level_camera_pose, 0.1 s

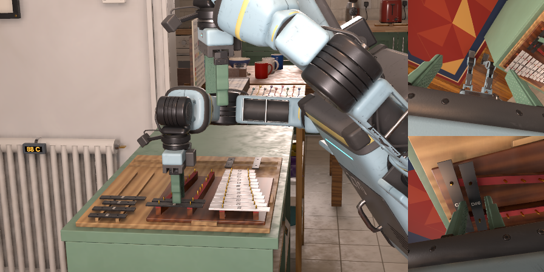R -77 542 1550, 0 100 1, 15 -1 99, 30. L 16 235 1239, 0 100 0, -15 0 99, 110. Base. Camera 600, -1 25 97, 100 3 0
R481635637500600501515499599030 L504559560500600500485500599110 B500500500

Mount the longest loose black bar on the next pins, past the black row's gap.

hold
